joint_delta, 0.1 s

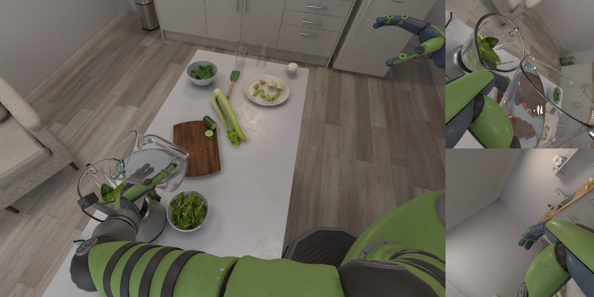R joints -34 -6 0 142 24 -43 43, 508 -9 627, 56 82 -11, 82 -54 18, 118, tips 15 -28 141, 23 110 144, 6 110 144. L joints 66 18 12 86 47 64 12, 536 621 453, 49 -85 -17, -56 -46 69, 102, tips 14 11 145, 22 -106 143, 5 -106 144. Torso joints 530. Camera 212 613 956, 50 -26 -82, -47 -88 -1

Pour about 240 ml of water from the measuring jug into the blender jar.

R500500500501499500501500 L493518494469489527550485t501474501i500521502m501511500
